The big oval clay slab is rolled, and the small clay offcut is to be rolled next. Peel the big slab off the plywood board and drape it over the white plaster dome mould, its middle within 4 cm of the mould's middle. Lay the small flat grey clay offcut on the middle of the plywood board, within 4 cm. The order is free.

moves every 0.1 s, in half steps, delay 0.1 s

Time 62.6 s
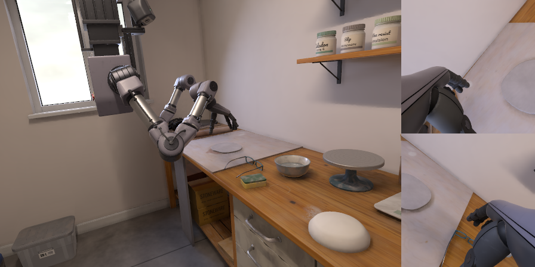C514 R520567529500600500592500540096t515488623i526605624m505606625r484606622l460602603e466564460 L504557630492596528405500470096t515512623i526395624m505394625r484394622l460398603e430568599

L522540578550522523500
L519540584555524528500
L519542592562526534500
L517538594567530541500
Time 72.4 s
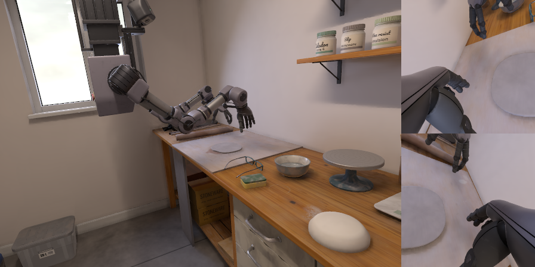C514 R555580579505600494536504593096t515488623i526605624m505606625r484606622l460602603e474556535 L529580640499600508407497536096t515512623i526394624m505394625r484394622l460398603e442557610

hold
hold
R504532521 L519532488
R507564544 L536564475
R502582556 L540582466
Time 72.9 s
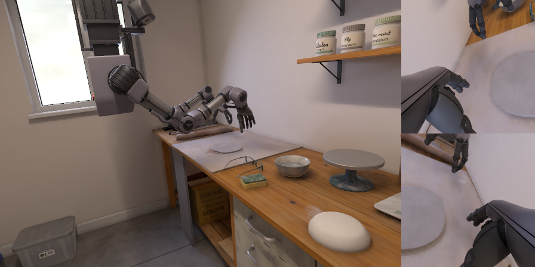C514 R556585581505600494537504593096t515488623i526605624m505606625r484606622l460602603e474556537 L531585638499600508407496536096t515512623i526394624m505394625r484394622l460398603e443556609

R497576553 L536576465
R496550530 L522550476
R497520512
hold
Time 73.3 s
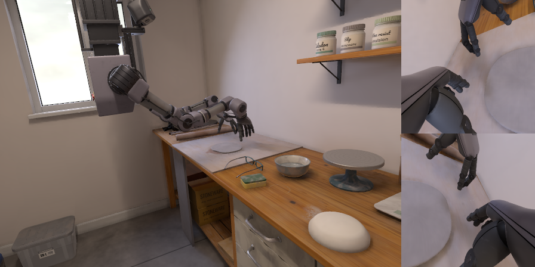C514 R556597589505600494537504593096t515488623i526605624m505606625r484606622l460602603e473554539 L537597633499600508407496536096t515512623i526394624m505394625r484394622l460398603e444555606

R500500502
R500506502 L500506500
R500530502 L502530502
R500554502 L502554502
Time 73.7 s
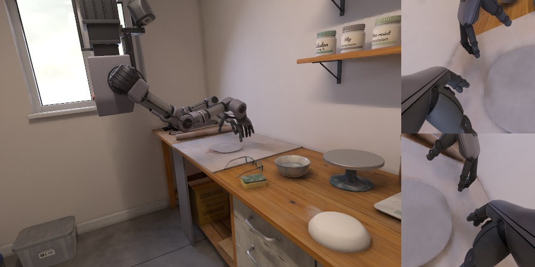C514 R556598590505600494536504593096t515488623i526605624m505606625r484606622l460602603e473555539 L537598633499600508407497536096t515512623i526394624m505394625r484394622l460398603e444555607

R498562500 L502562502
R500554500 L502554502
R502538502 L502538502500500500500
R498526502 L500524502
